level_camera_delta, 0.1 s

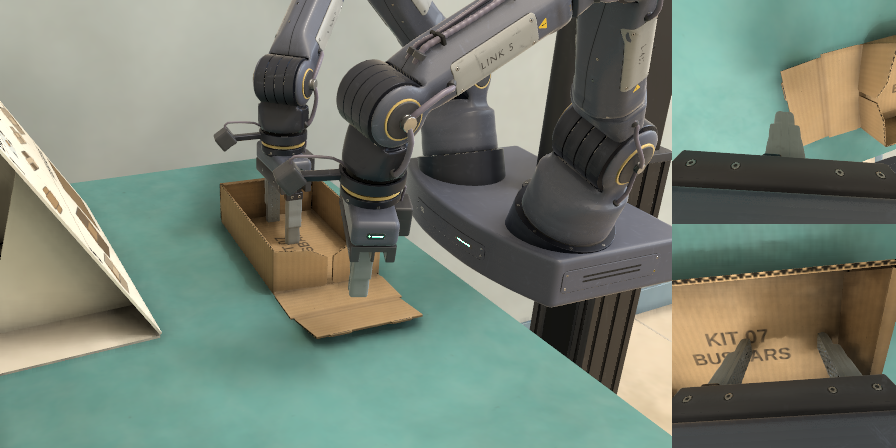R -65 485 1052, 0 100 0, -40 0 91, 75. L 40 415 746, -5 98 17, -10 -17 98, 0. Base. Camera 1380, 1 42 91, 100 -4 0

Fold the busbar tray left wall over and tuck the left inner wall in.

R501508501500500500501 L501525496503481498501 B500500500
